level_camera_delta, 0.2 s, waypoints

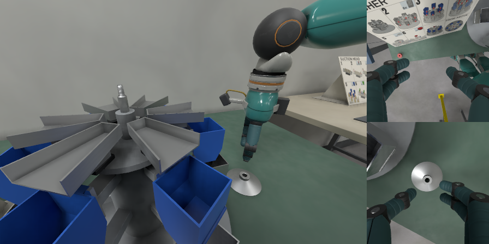R 161 201 265, 2 100 3, 46 -3 89, 37, tips 0 -27 146, 12 27 147, -12 27 147. L -452 -77 -32, 0 100 0, 99 0 13, 59, tips 0 39 145, 12 -38 147, -12 -38 146. Base. Head -18 26. Camera 313, 0 44 90, 100 0 0

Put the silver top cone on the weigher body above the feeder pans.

R506529498500499500501t500500500i500500500m500499500 L500500500500500500501t500500500i500500500m500500500 B500500500
